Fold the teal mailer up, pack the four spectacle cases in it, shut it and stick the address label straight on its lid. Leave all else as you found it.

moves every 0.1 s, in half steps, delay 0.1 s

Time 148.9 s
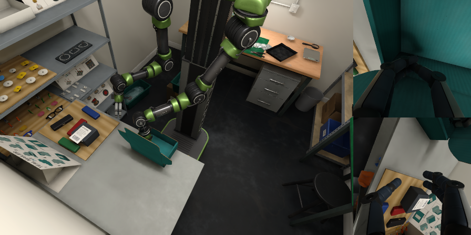C553 R420757452490584446514448416047t500467646i512532647m488531647e494704522 L463770403468595497583527452000t500498642i512504643m488499645e546695447

R441506516510550507500 L620430470501504508500t500516503i500483503m500488501
R441504516510550507500t500496500i500504500m500504500 L639448466501504510500t500511504i500488504m500493501
R443504516508550507500 L649458464501502510500t500519504i500482504m500486501
R443504518507550509500t500497500i500504500m500504500 L653462465499502510500t500513505i500486505m500493502
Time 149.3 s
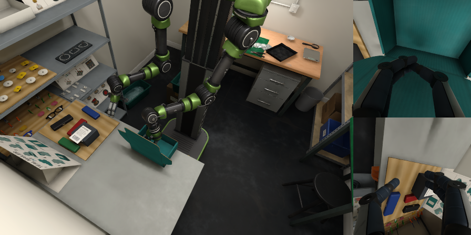C553 R410758455474586455492452413054t500463646i512535647m488535646e489704518 L480759398463593499581531450000t500501641i512502641m488493645e564702452

R443506518507550509500 L653464465499502510500t500521505i500481505m500488501
R441506518508550507500t500497500i500504500m500504500 L653466465499502510500t500511504i500485505m500497501
R439506516508550507500t500497500 L651466463499502510500t500512501i500486502m500491500
R443504514508548507500m500502500 L651466463499502510500t500503500i500494501m500497500
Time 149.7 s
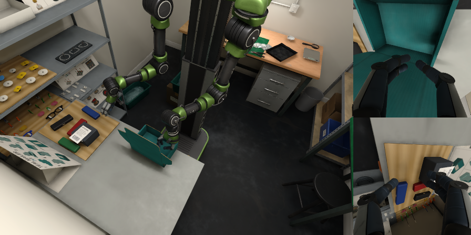C553 R400759458460586467471455416061t500461646i512538647m488539646e484704514 L504753392458591499578536449016t500518646i512485646m488483647e579704460

R459502511506536504500 L649466462499502510500t500510500i500488500m500490500
R477500508 L651468465499502510500t500502500i500497500m500497500
L651466465497502510500t500510500i500490500m500490500
L651466465499502510500t500503500i500497500m500497500
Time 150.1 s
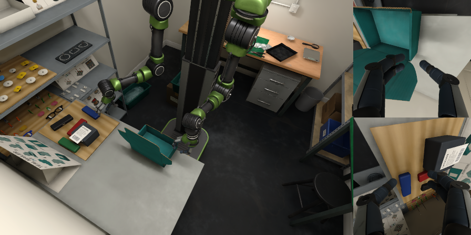C553 R393760460453586478456456421064t500459646i512540647m488540646e480704511 L530747385452588500575541448034t500526646i512475647m488475647e585704468

L651466465499502510500t500510500i500490500m500490500
L643468464499502510500
L604478475
L559488486
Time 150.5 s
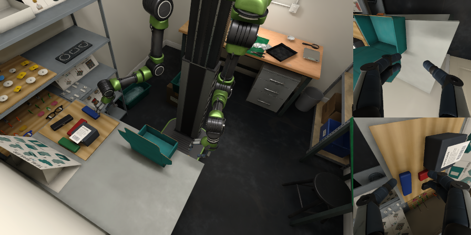C553 R393760460453586478456456421064t500459646i512540647m488540646e480704511 L551742379447585501572546448052t500535646i512466647m488466647e584704471

L524494496
hold
hold
hold
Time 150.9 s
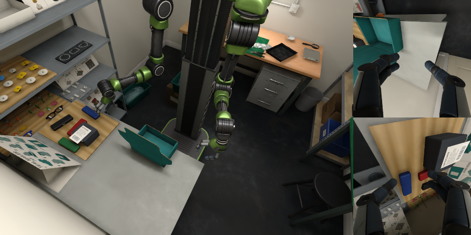C553 R393760460453586478456456421064t500459646i512540647m488540646e480704511 L554741378447585501572546447053t500536646i512466647m488465647e584704470

hold
hold
hold
R502498504 L502500500
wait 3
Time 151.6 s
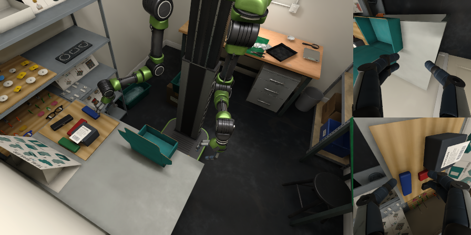C553 R393760460453586478456456421064t500459646i512540647m488540646e480704511 L554741378447585501572545447053t500536646i512466647m488465647e584704470

R500500502
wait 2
L500500502 B500497500
B501486500
B501471501
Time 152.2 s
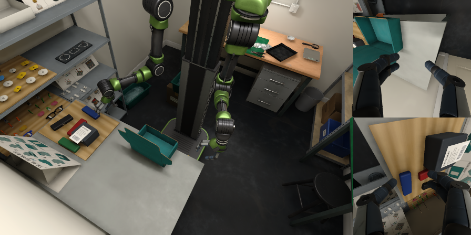C553 R392759461453586479456456421064t500459646i512540647m488540646e478704512 L553742378447585501572546447053t500536646i512466647m488465647e582704471

B501457502
B501449502
B502446501
B501449501
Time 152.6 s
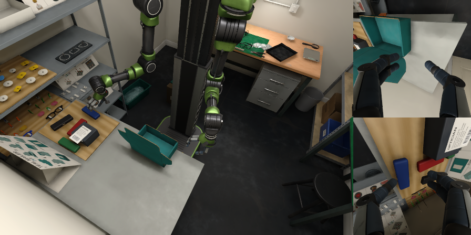C553 R373760470454586478456456421064t500459646i512540647m488540646e460704520 L534741388447585500572545448053t500536646i512465647m488465647e564704480

B501456501
B501469501
B501485500
hold
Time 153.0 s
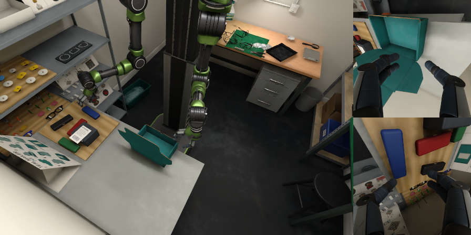C553 R360760476454586478456456421064t500459646i512540647m488540646e448704527 L522741394447585500573545448053t500536646i512465647m488465647e552704486

hold
hold
hold
hold
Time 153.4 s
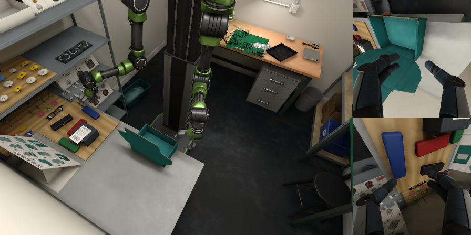C553 R362759475453586478457456421064t500459646i512540647m488540646e448704526 L524742393447585500572546448053t500536646i512465647m488465647e552704486

hold
hold
hold
hold
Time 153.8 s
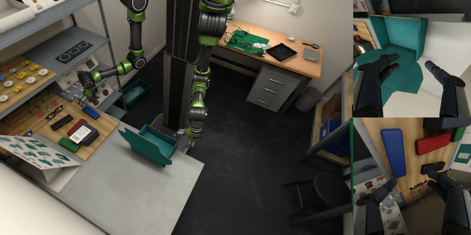C553 R361760475454586478457456421064t500459646i512540647m488540646e448704526 L523741394447585500572545448053t500536646i512465647m488465647e552704486

L485534507499500488500t500499500i500501500m500501500
R502502502502500498500 L465568514496498474500
R502524500509500489500 L448598520495498462500t500495499i500504499m500503499
R502548498516500475500 L444608522493498457500t500497500i500503500m500503500
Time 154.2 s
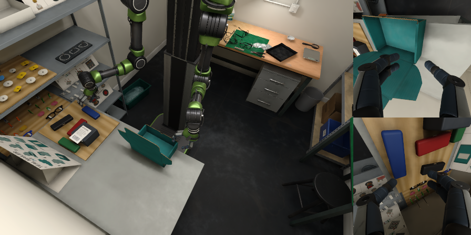C553 R362760475455587479456458421064t500459646i512540647m488540646e447704526 L519750395456590499577537448050t500534646i512467647m488466647e553704487

R502568494522502465500 L451608519493498461500t500496499i500503499m500503499
R505576492525502462500 L463604513494498470500t500499500i500501500m500501500
R504578494523502463500 L477598508496498478500t500501500
R504576496520500469500 L490594505497498486500t500501500
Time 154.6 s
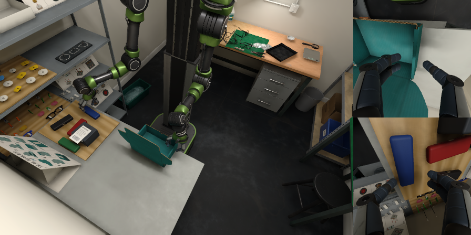C553 R362772474472595490449477417064t500459646i512540647m488540646e436702518 L513767397474596496583520448045t500532645i512469646m488469646e554704485

R504572500514500479500 L498590504497498490500
R504566500 L502584504497498492500
R504546502 L502560504496500494500
L502534502498500496500
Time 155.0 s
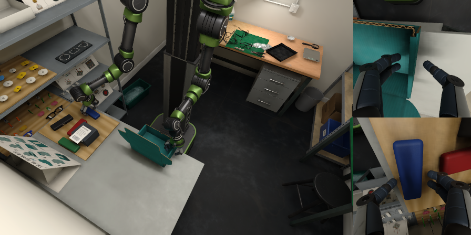C553 R363784474481598496447487416064t500459646i512540647m488540646e429699512 L512781398479598494584515448046t500532645i512469646m488468646e553704482

hold
hold
hold
Rt500504500i500496500m500496500 Lt500496500i500504500m500504500
Rt500505500i500495500m500495500 Li500505500m500505500
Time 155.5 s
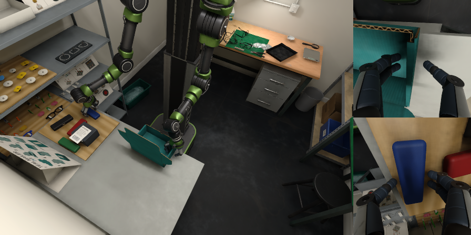C553 R363784474481598496447486416061t500460646i512538647m488538646e429699512 L512782398480598494584514448043t500531645i512471646m488470646e553704482

Rt500505500i500495500m500495500 Lt500495500
R502498500t500499500i500495500m500495500 Lt500496500i500505500m500505500
Rt500499500i500495500m500495500 Lt500496500i500504500m500505500
Ri500495500m500495500 Lt500496500i500504500
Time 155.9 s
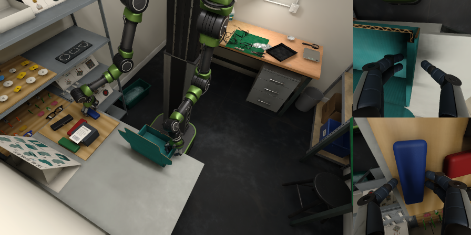C553 R363784474481598496447486416056t500460646i512533647m488533647e429699512 L512782398480598494584514448033t500526645i512476646m488475646e552704482

Ri500495500m500495500 Lt500496500i500504500m500504500
Ri500495500m500495500 Lt500496500i500504500m500504500
Ri500495500m500495500 Lt500496500i500504500m500504500
Ri500495500m500495500 Lt500496500i500504500m500504500
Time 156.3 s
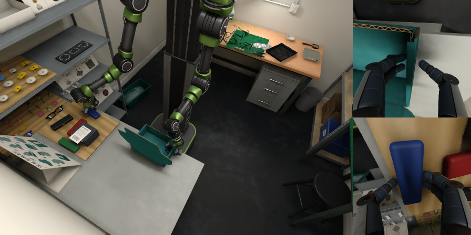C553 R363784474481598496447486416051t500459646i512528647m488528647e429699512 L512782398480598494584514448024t500521645i512480646m488480646e553704482

Ri500495500m500495500 Lt500496500i500504500m500504500
Ri500495500m500495500 Lt500496500i500504500m500504500
Ri500499500m500499500 Lt500496500i500504500m500504500
Rt500511498i500493498m500494498 Lt500496500i500504500m500504500
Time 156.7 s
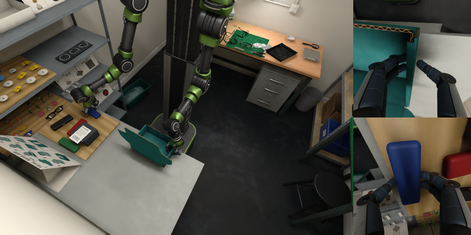C553 R363784474481598496447486416048t500459646i512524647m488524647e429699512 L512782398480598494584514448015t500517645i512485646m488484646e553704482

Rt500523495i500486495m500486495 Lt500496500i500504500m500504500
Rt500530492i500480493m500480493 Lt500496500i500504500m500504500
Lt500501500i500504500m500504500
Rt500529492i500480493m500480493 Li500505500m500505500
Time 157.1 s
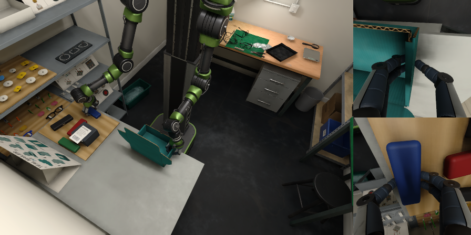C553 R363784474481598496447487416044t500462645i512523646m488523646e429699512 L512782398480598494584514448008t500514646i512488647m488488647e552704482

R500492498 L498500502t500496498i500503499m500503499
R504468500496500506500t500528493i500479493 L478500502t500484494i500509496m500508496
R506438502493500512500 L454500503500498500500t500475488i500515493m500514493
R512418505487500519500 L436498501t500475486i500517491m500517491
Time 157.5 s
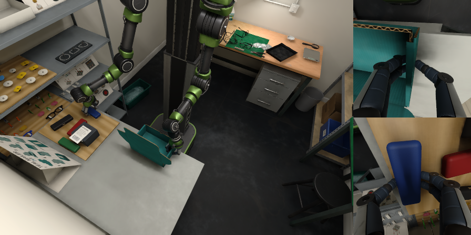C553 R363779474478597494448483416044t500462645i512523646m488523646e431700514 L508782398480598494585514449003t500511644i512490646m488490646e552704481

R516412505482500527500 L428498503500496500500t500476487i500518491m500518491
R520414505478500531500 L424496503i500519491m500519491
R520418505478500533500 L424498503500496500500t500477488
R516440505 L422498501
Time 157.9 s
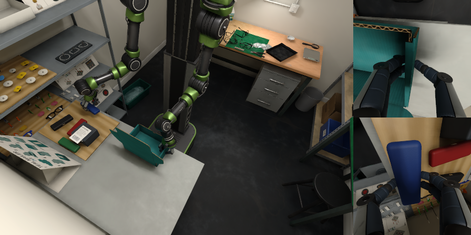C553 R365767474464592485451468419044t500462645i512523646m488523646e443703523 L498782398480598493586514450003t500511644i512490646m488490646e548704475

R508464503491500513500 L424498501
R504484502496500506500 L422498503500496502500
L426498501
L446498502
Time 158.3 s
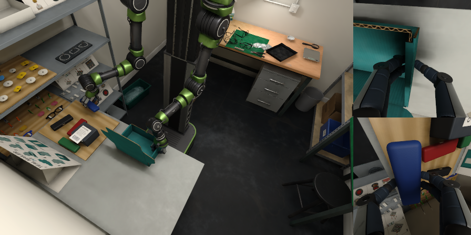C553 R366763474459589482453462420044t500462645i512523646m488523646e447704526 L484782398480598493587514452003t500511644i512490646m488490646e541703470

hold
R502498502
hold
L500498502
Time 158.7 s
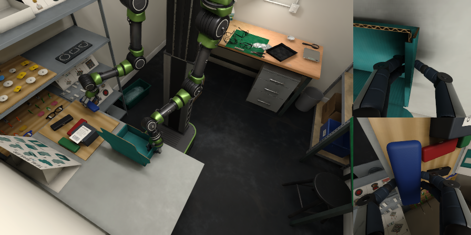C553 R366763474459589481453462420044t500462645i512523646m488523646e447704526 L482782398480598493587514452003t500511644i512490646m488490646e539703468

hold
R504498498500498500500 Lt500483491i500515493m500514493
R517490489502486502500 Lt500494498i500505498m500505498
R532480478504470506500 Lt500501500i500499500m500499500
R546474471504458506500 Lt500502500i500498500m500498500
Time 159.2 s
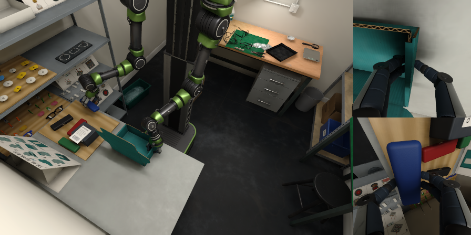C553 R367763473459589480456462418044t500462645i512523646m488523646e448704526 L482782398480598493587514452005t500512644i512490646m488489646e539703468

R552474468506450506500 Lt500503500i500497500m500497500
R553478466506448504500 Lt500503500i500496500m500496500
R553482466508448503500 L504492500t500514500i500486500m500487500
R551486465510450503500 L506462500502502504500t500514500i500485500m500486500
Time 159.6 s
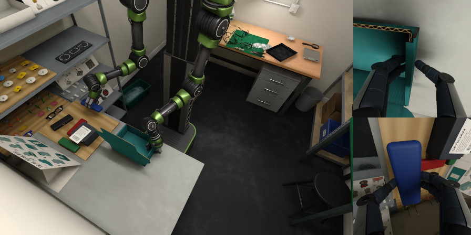C553 R375759467463589472483464408044t500462645i512523646m488523646e452704529 L482782398480598493587514452017t500518645i512484647m488484646e539703468

R551490463510450501500 L508428501503504510500t500511501
R551494465512450499500 L514402501505504516500
R553496466512448497500 L526392502505504518500t500504500i500496500m500496500
R553496466512448497500 L554400496505506520500t500503500
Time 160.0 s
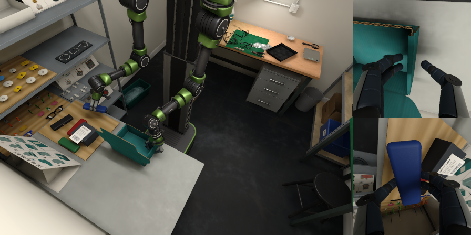C553 R383758461472591469509470405044t500462645i512523646m488523646e453704530 L483769398473596495585521451039t500529645i512472647m488472646e543704471

R553498464512448497500 L583412490504506522500t500504500i500497500m500496500
R551498463512450499500 L609424486502506522500
R551498463512450499500 L624428483502504524500t500504500i500496500m500496500
R551498463512450499500 L630430479500504524500i500497500
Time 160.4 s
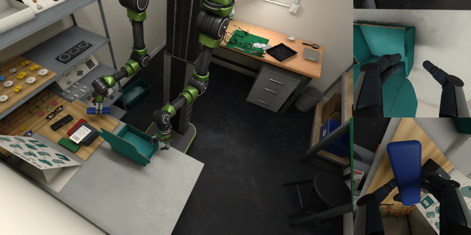C553 R390758456481593469532476408044t500462645i512523646m488523646e453704530 L495757396463593498580531449046t500532645i512469647m488469646e551704479

R551498463512450497500 L632432479500504524500t500504500i500496500m500496500
R551498463512450497500 L630432479500506522500t500502500
R551498463512450497500 L624436481501506520500
R551498463512450497500 L591454486501504514500
